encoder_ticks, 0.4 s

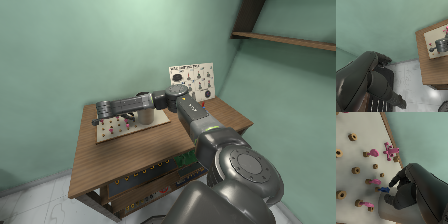R joints 89 36 -97 86 39 -102 68, 572 -327 56, -23 -53 -82, 87 -48 7, 10, tips 15 29 124, 16 64 126, 6 44 74, -10 40 66, -22 39 59. L joints 140 20 -68 88 98 -115 71, 367 50 510, 0 1 -100, -100 0 0, 96, tips 15 12 123, 21 -106 124, 4 -106 125, -13 -107 122, -28 -104 102. Torso joints 250. Head -49 37. Camera 97 -67 530, 47 -60 -64, -75 -66 6
3058,2460,944,3027,2487,886,2824,10,15,29,124,16,64,126,6,44,74,-10,40,66,-22,39,59,3641,2275,1279,3046,3158,734,2855,96,15,12,123,21,-106,124,4,-106,125,-13,-107,122,-28,-104,102,250,1491,2464

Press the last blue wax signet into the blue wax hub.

3037,2453,940,3015,2474,899,2836,10,15,29,124,15,64,126,6,43,74,-10,40,66,-21,39,59,3641,2275,1279,3047,3158,734,2855,96,15,12,123,21,-106,124,4,-106,125,-13,-107,122,-28,-104,102,250,1492,2464
